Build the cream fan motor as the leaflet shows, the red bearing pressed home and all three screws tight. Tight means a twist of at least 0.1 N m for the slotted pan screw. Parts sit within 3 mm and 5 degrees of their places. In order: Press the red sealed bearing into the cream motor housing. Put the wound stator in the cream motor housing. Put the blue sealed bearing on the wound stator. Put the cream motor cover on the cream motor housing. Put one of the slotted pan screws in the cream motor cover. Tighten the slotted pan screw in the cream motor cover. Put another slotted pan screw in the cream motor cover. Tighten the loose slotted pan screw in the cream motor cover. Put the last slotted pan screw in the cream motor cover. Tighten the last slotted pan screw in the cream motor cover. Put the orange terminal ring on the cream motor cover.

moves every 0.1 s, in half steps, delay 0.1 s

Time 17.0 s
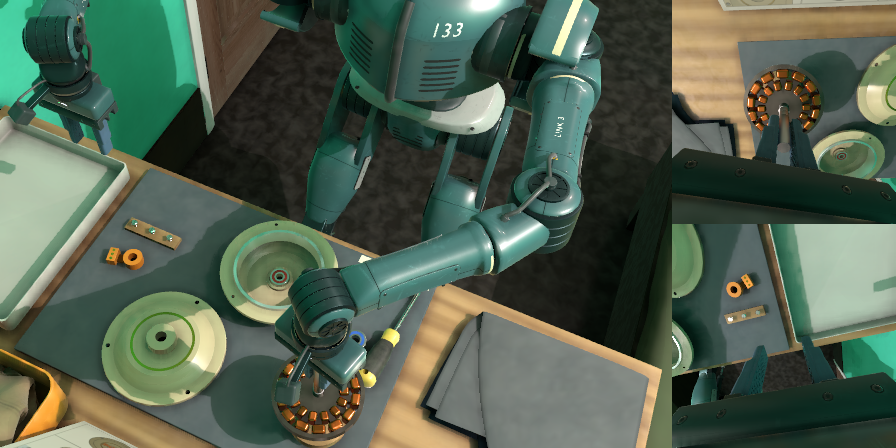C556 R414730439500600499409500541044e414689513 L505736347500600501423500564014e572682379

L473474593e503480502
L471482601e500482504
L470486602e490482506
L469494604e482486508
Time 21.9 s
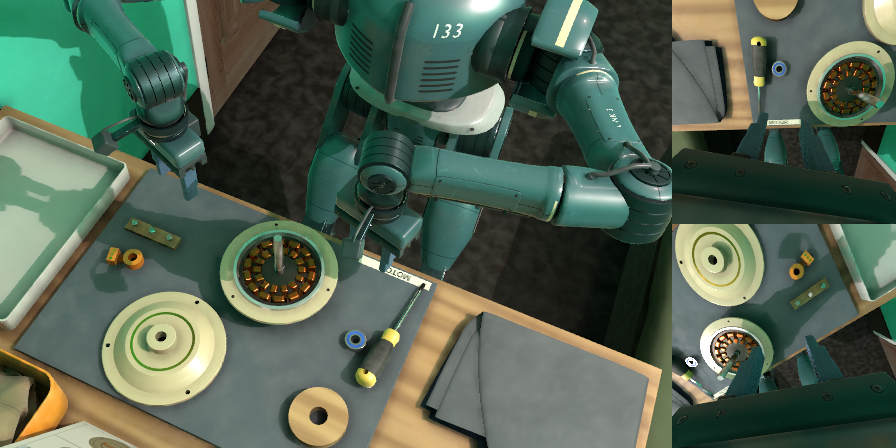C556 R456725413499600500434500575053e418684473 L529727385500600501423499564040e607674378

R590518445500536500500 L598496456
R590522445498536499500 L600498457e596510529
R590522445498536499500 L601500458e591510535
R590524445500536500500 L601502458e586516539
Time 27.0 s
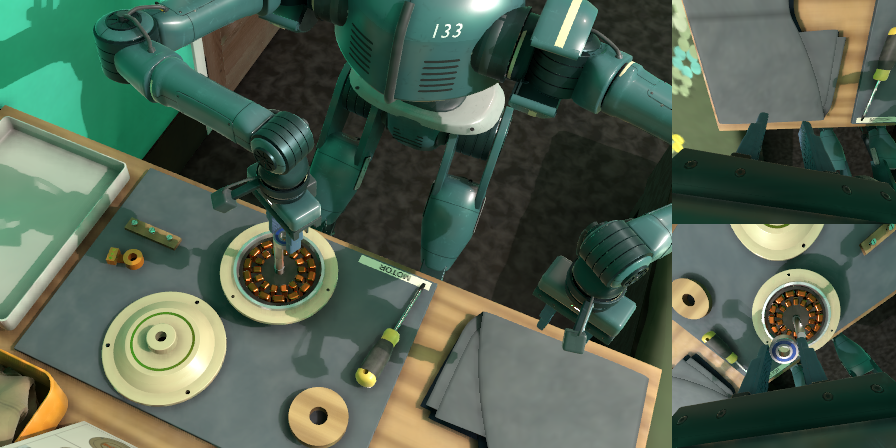C556 R491730397499600499437500577033e437683445 L588731360500600501423499564040e651685400

R495500504502498501500
R500500500
hold
R499502502
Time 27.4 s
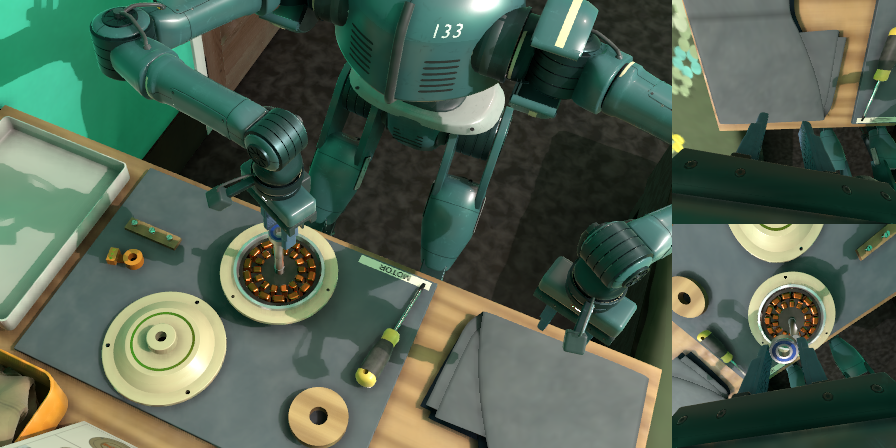C556 R490730397499600500435500576033e435683447 L589731359500600501423499564040e651685400

R496508511
R493516521
R493530521
R495540513
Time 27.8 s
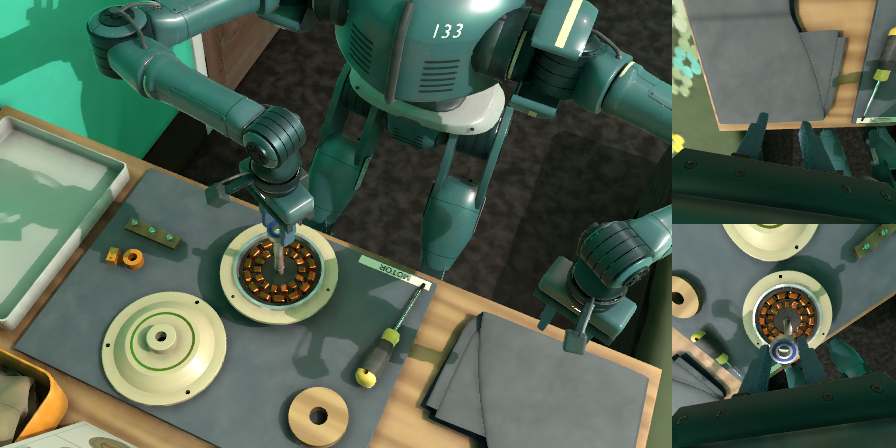C556 R489733401499600500435500576033e433685449 L589731359500600501423500564040e651685400

R499536506
R499528502
R500530500
R500540500
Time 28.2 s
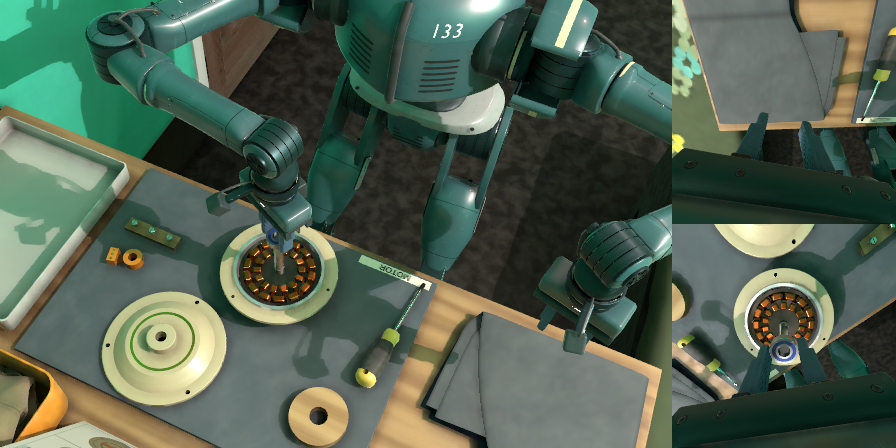C556 R489740402499600500435500576033e432688450 L589731359500600501423499564040e651685400

R498554499
R499564497
R498564499
R500556500
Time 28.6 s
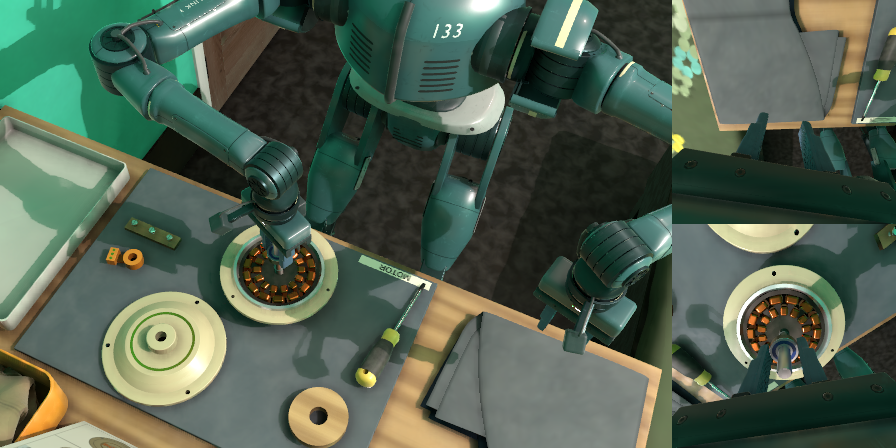C556 R489752402499600500435500576033e432694450 L589731359500600501423500564040e651685400

R500540500
R498524499
R498510499
hold
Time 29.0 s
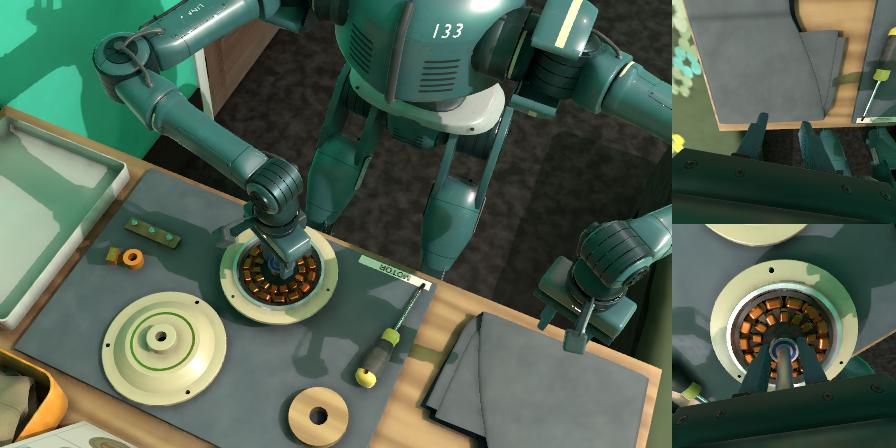C556 R489759402500600500435500576033e432698450 L589730360500600501423500564040e651685400

hold
R499502497500500500517
R499498497
R500486500
R500468500
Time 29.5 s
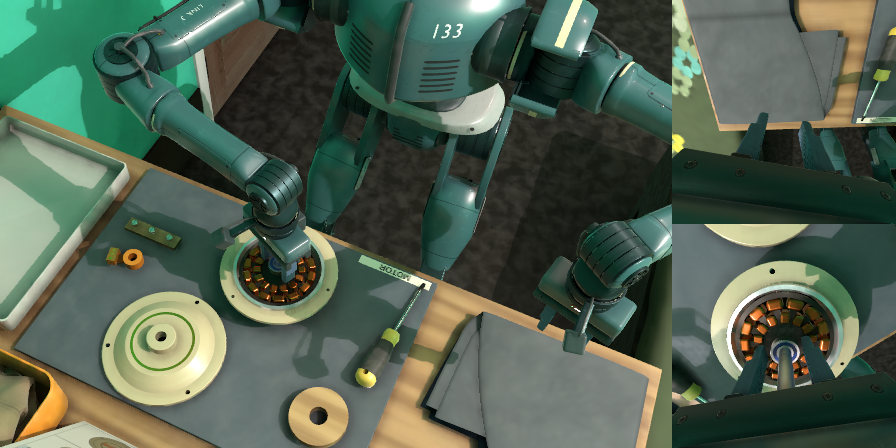C556 R489759401500600500435500576048e432698450 L589731359500600501423499564040e651685400

R500446500
R501428503
R502416501
R500418500e499450502
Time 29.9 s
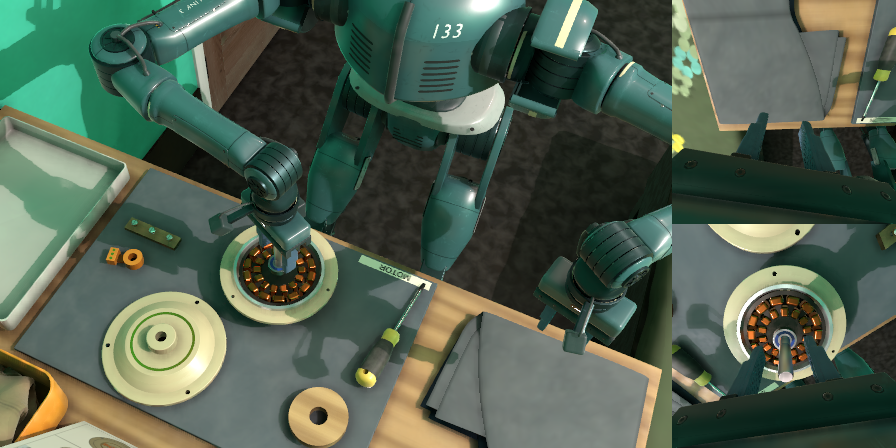C556 R488748402500600500435500576050e432693450 L589731359500600501423499564040e651685400

R491434492500502500500e498462503
R478454483500506500514e497476505
R457480467500512500500e493494508
R437500453500516500500e493502508
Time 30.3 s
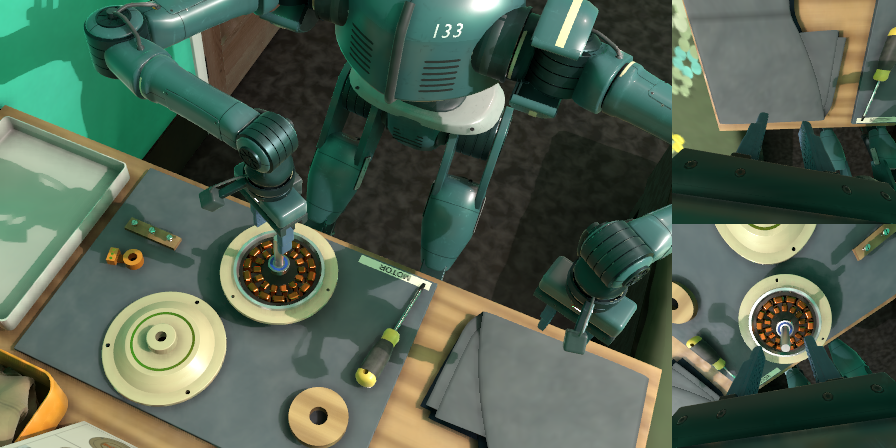C556 R486734400500600499437500578055e432685450 L589730359500600501423499564040e651685400

R426516445500520500500
R422526443500522500500
R424534444500524500500
R426538445500526500500
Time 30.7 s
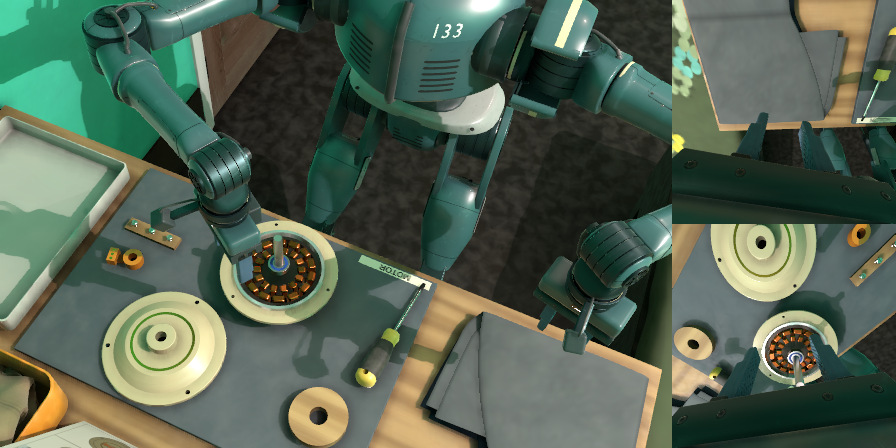C556 R471736389500600500449500586064e431687451 L589731359500600501423500564040e651685400

R426542445499526502500
R429546446499522502500
R436548450497518501500
R447546459497516501500
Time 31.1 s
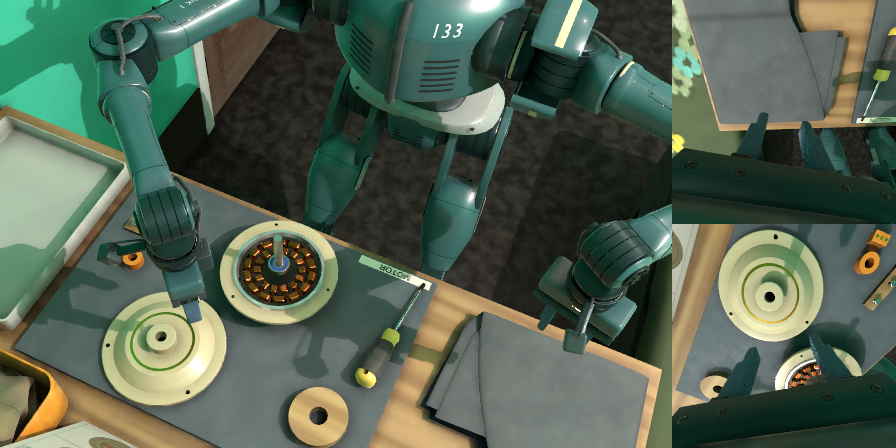C556 R454745377500600501465499594064e433691448 L589731359500600501423500564040e651685400

R466538472497510501500
R484530484499504502500
R494516494
hold
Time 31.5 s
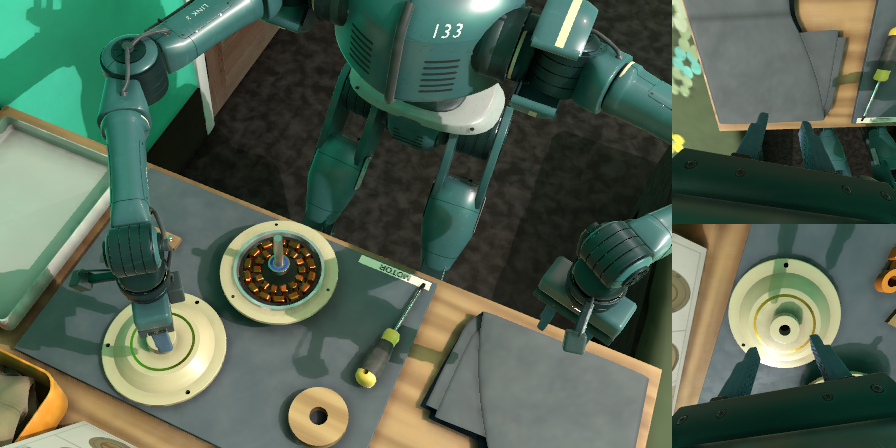C556 R446754371499600500473500596064e437695445 L589731359500600501423500564040e651685400

R500500500
hold
R500502500500500500492
R495512502
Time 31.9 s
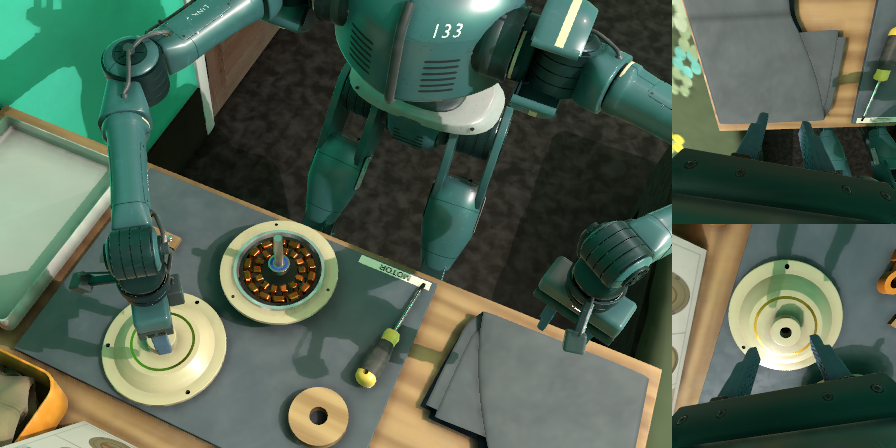C556 R446754371499600500473500596064e437695445 L589731359500600501423500564040e651685400

R489524503
R490538501
R495548502
R497542501
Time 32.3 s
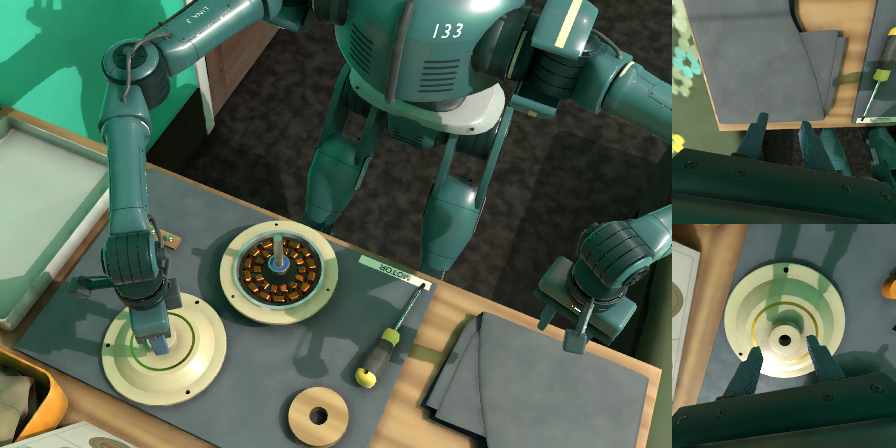C556 R444759371499600500473500596056e437697445 L589731359500600501423500564040e651685400

R498530499
R501514498
hold
R500500500
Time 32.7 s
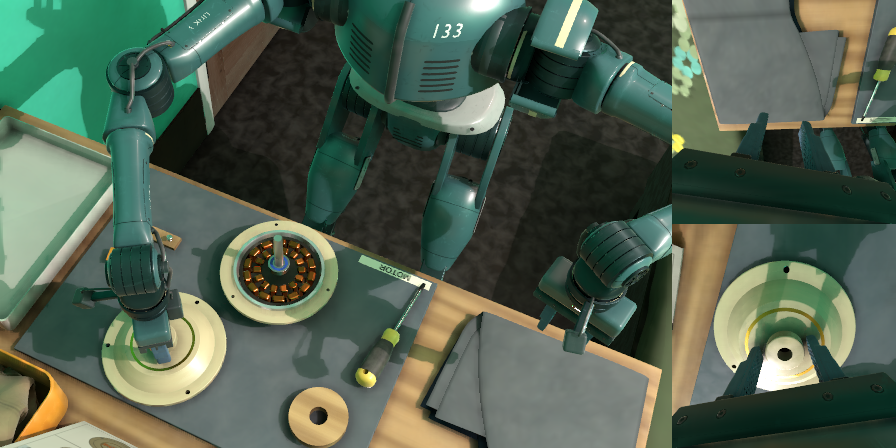C556 R444766371499600500473500596056e438701445 L589731359500600501423500564040e651685400

R500500500500500500460
R500500500500502500460
R500500500500500500460
R500500500498500499460
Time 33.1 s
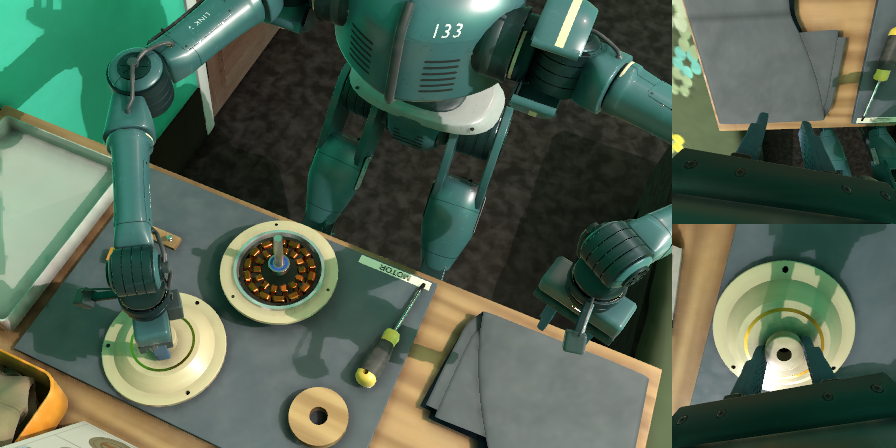C556 R444766371499600500473500596044e438701445 L589731359500600501423500564040e651685400

R500500500500500500490
R500500500500500500490
R500500500500500500490
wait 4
R500490500
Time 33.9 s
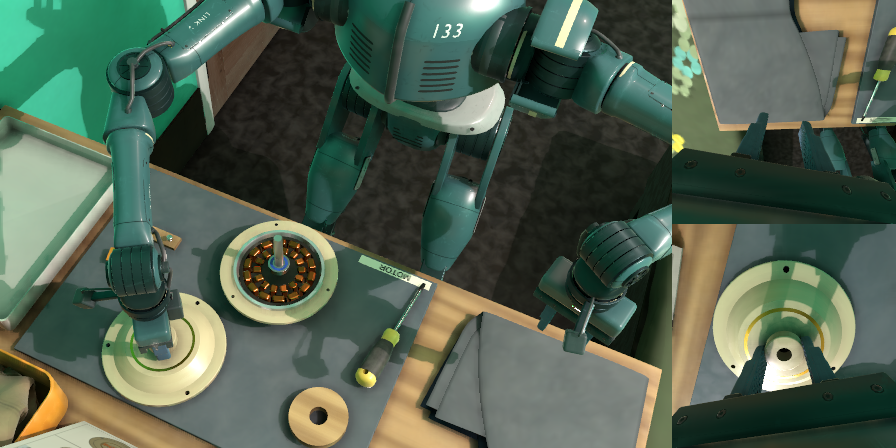C556 R444766371499600500473500596044e437701445 L589731359500600501423499564040e651685400

R500478500
R500460500
R502446501498498499500
R507426504500492500500
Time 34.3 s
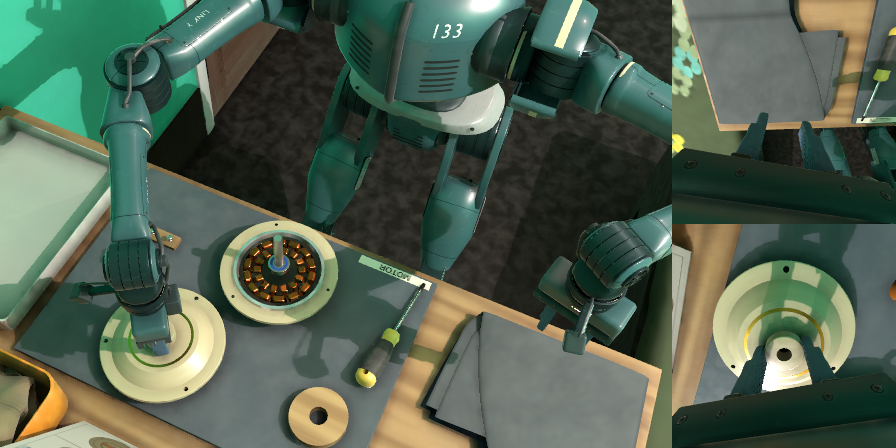C556 R444761371499600500473500596044e437699445 L589731359500600501423499564040e651685400

R516414509500486500500
R529412518500480500500
R541416530500476500500
R554422539500474500500
